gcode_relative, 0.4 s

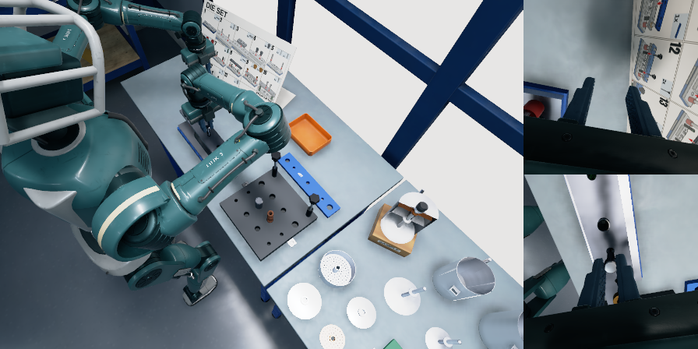R 366 34 1005, 0 1 -100, 99 -11 0, 14. L 521 264 968, 0 0 -100, 99 -11 0, 40. Base. Camera 74 -529 1808, 33 34 -88, 73 -68 1

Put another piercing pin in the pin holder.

T1 G91 G1 X0.0 Y0.1 Z-7.9 A0.0 B0.0 C0.0 S0.3
